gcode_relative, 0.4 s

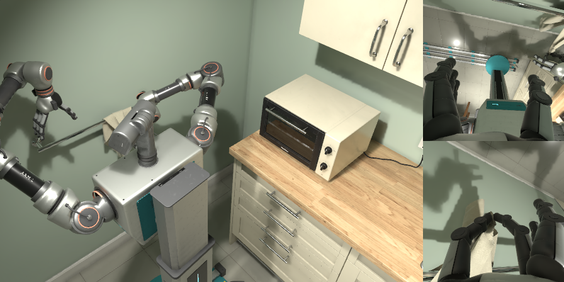R 455 -214 993, 39 18 -90, -42 91 0, 0, tips 0 -11 145, 23 77 145, 0 6 147, -23 77 145. L 471 112 1292, 0 0 -100, 0 -100 0, 126, tips 0 76 145, 23 -74 147, 0 -74 147, -23 -74 147. Base. Camera -737 520 2214, 51 -54 -66, -73 -69 0

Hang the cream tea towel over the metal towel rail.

T1 G91 G1 X44.4 Y-4.4 Z-72.9 A0.7 B-1.2 C0.0 S0.0
